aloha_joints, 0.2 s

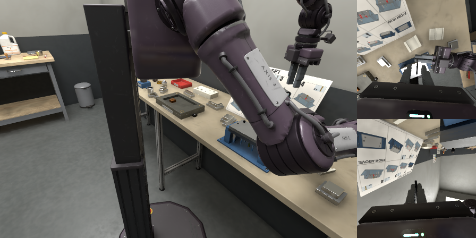R joints 31 32 -45 69 -57 45 11, 498 -21 192, 2 100 1, -100 2 0, 5. L joints 113 5 -113 83 -72 25 -14, 501 -17 298, 1 0 -100, -3 -100 0, 26. Torso joints 916. Base. Camera -7 -592 510, 13 86 -49, 99 -15 1
[1.975, 0.080, -1.973, 1.448, -1.252, 0.434, -0.241, 0.23, 0.544, 0.557, -0.777, 1.206, -1.000, 0.788, 0.187, 0.04, 0.916, 0.000, 0.000, 0.000]

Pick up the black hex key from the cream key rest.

[1.966, 0.080, -1.976, 1.450, -1.246, 0.425, -0.237, 0.23, 0.544, 0.557, -0.777, 1.206, -1.000, 0.788, 0.187, 0.00, 0.916, 0.000, 0.000, 0.000]
